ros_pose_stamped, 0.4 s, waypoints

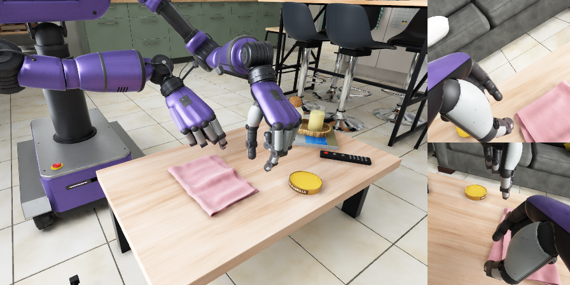R 664 422 82, 3 42 -91, 100 -10 -1, 30, tips 26 43 218, 37 122 220, 3 76 130, -18 70 116, -37 68 104. L 906 438 122, -2 -17 -99, -100 3 2, 30, tips 26 -43 217, 27 -121 220, 11 -76 130, -17 -70 116, -37 -68 104. Camera 1441 -99 584, -73 49 -48, 55 83 0
right_pose: {position: {x: 0.6642, y: 0.4222, z: 0.0821}, orientation: {x: -0.725, y: -0.655, z: -0.155, w: 0.149}}
right_gripper: {position: 0.0301}
right_thumb: {thumb_x: 0.0262, thumb_y: 0.0426, thumb_z: 0.2178}
right_index: {index_x: 0.0367, index_y: 0.1219, index_z: 0.2196}
right_middle: {middle_x: 0.0025, middle_y: 0.0759, middle_z: 0.1296}
right_ring: {ring_x: -0.0182, ring_y: 0.0703, ring_z: 0.1158}
right_little: {little_x: -0.0374, little_y: 0.0683, little_z: 0.1041}
left_pose: {position: {x: 0.9055, y: 0.4381, z: 0.1219}, orientation: {x: 0.693, y: -0.716, z: 0.052, w: 0.066}}
left_gripper: {position: 0.0297}
left_thumb: {thumb_x: 0.0264, thumb_y: -0.0428, thumb_z: 0.2175}
left_index: {index_x: 0.0266, index_y: -0.1212, index_z: 0.2196}
left_middle: {middle_x: 0.0112, middle_y: -0.0761, middle_z: 0.1299}
left_ring: {ring_x: -0.0170, ring_y: -0.0701, ring_z: 0.1159}
left_little: {little_x: -0.0375, little_y: -0.0685, little_z: 0.1044}

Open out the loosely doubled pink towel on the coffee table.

right_pose: {position: {x: 0.6642, y: 0.4224, z: 0.0821}, orientation: {x: -0.725, y: -0.655, z: -0.155, w: 0.149}}
right_gripper: {position: 0.0297}
right_thumb: {thumb_x: 0.0262, thumb_y: 0.0427, thumb_z: 0.2178}
right_index: {index_x: 0.0355, index_y: 0.1213, index_z: 0.2195}
right_middle: {middle_x: 0.0025, middle_y: 0.0758, middle_z: 0.1296}
right_ring: {ring_x: -0.0176, ring_y: 0.0701, ring_z: 0.1160}
right_little: {little_x: -0.0372, little_y: 0.0682, little_z: 0.1041}
left_pose: {position: {x: 0.9097, y: 0.4267, z: 0.0872}, orientation: {x: 0.699, y: -0.710, z: 0.057, w: 0.065}}
left_gripper: {position: 0.0298}
left_thumb: {thumb_x: 0.0264, thumb_y: -0.0424, thumb_z: 0.2175}
left_index: {index_x: 0.0267, index_y: -0.1208, index_z: 0.2194}
left_middle: {middle_x: 0.0111, middle_y: -0.0762, middle_z: 0.1301}
left_ring: {ring_x: -0.0171, ring_y: -0.0701, ring_z: 0.1160}
left_little: {little_x: -0.0371, little_y: -0.0685, little_z: 0.1045}
